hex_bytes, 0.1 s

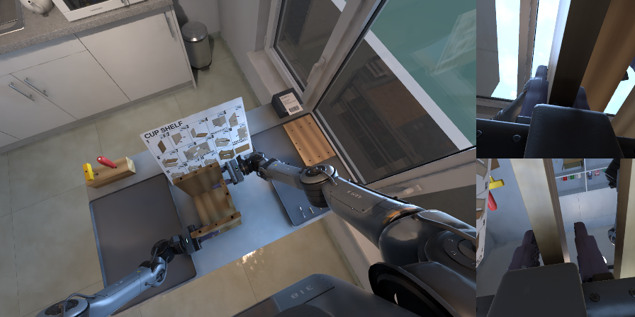R -104 836 191, -91 0 -40, 40 0 -91, 42. L -90 834 3, 92 -2 40, -40 0 92, 20. Base. Camera 960, 0 94 33, 100 0 0

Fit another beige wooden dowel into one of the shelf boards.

7DE7F973F8008008008D1800800800800800800FFF800800800
